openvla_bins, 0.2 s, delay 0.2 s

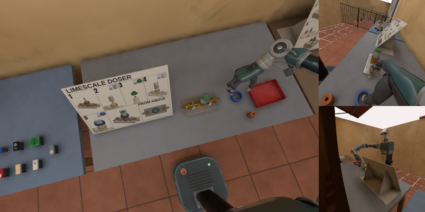R 382 -75 763, 5 62 79, -99 13 -3, 74, tips 15 3 124, 24 91 125, 7 91 125, -10 40 66, -21 39 60. Base. Camera 832, -1 -27 -96

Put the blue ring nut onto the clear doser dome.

135 131 147 125 128 129 199 128 128 128 128 128 128 128 128 128 128 128 128 128 128 128 128 128 128
